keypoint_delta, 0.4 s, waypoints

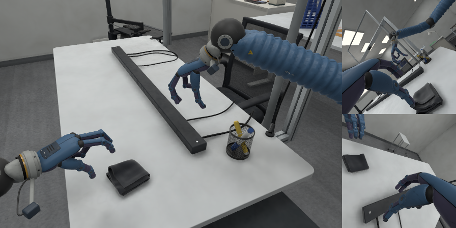R 61 402 642, 5 100 -3, -89 6 46, 70, tips 15 -1 143, 23 84 142, 6 84 142, -9 32 71. L -190 464 442, 50 74 44, -56 67 -49, 70, tips 15 1 143, 24 -84 142, 6 -84 142, -9 -32 70. Camera 589, 0 57 82, 100 0 0

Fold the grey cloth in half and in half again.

R500501500t500501500i500499500m500500500r500500500 L493468495498503498503497502t500500500i500500500m500500500r500500500
